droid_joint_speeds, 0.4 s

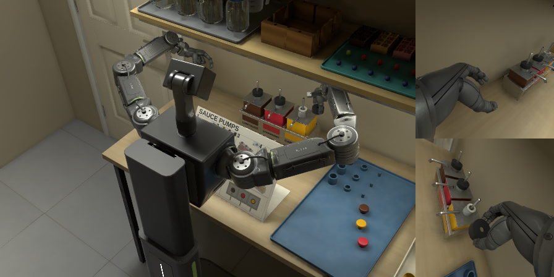R joints 109 51 -101 91 103 -57 -2, 587 -199 257, -1 0 -100, 76 65 -1, 39, tips 12 12 104, 20 64 105, 5 63 105, -8 35 48, -18 35 43. L joints 100 65 -100 67 141 -62 -12, 580 358 243, -16 -62 -77, -97 25 0, 49, tips 13 -8 104, 20 -70 106, 5 -70 106, -8 -34 55, -18 -33 50. Torso joints 737. Base. Camera -767 -805 1391, 56 50 -66, 62 -78 -6

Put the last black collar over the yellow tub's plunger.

[-0.09, -0.48, 0.12, -0.46, 0.18, -0.08, -0.31, 0.70, 0.000, 0.000, 0.000, 0.000, 0.000, 0.000, 0.000, 0.000, 0.000, 0.000, 0.000, 0.000, 0.000, 0.000, 0.000, 0.01, 0.00, 0.00, 0.01, -0.01, 0.00, 0.01, 0.39, 0.000, 0.000, 0.000, 0.000, 0.000, 0.000, 0.000, 0.000, 0.000, 0.000, 0.000, 0.000, 0.000, 0.000, 0.000, -0.004, 0.000, 0.000, 0.000]
